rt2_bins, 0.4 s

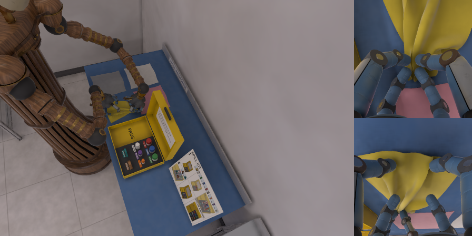R 369 82 850, 29 11 -95, 37 90 22, 85, tips 0 -53 178, 52 0 178, 0 51 178, -51 0 178. L 540 100 845, -29 -9 -95, -85 47 22, 17, tips 0 19 177, 19 0 177, 0 -18 177, -18 0 177. Base. Camera 793 -830 2392, 6 50 -86, 99 7 11

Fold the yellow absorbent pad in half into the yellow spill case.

0 126 127 127 128 128 128 153 128 131 128 125 128 128 128 125 128 130 128 128 128 128 128 128 128 128 233 128 128 128 128 128 128 128 128 128 128 128 128 128 128 128
